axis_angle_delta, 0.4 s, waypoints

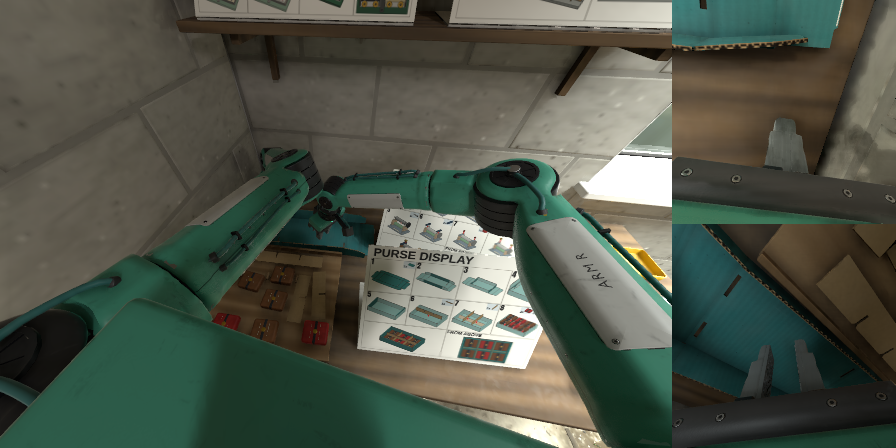R 576 209 934, 8 21 -97, -90 44 2, 24. L 722 482 883, -3 21 -98, -14 97 21, 0. Base. Head 17 49. Camera 132 25 1527, 63 19 -75, 29 -96 0

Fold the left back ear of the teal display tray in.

right position: -2.2 -0.1 0.1; rotation: -0.14 -0.15 0.98 26.4
left position: 0.0 0.0 0.0
base: 0.0 0.0 0.0
head: 0.1 0.0
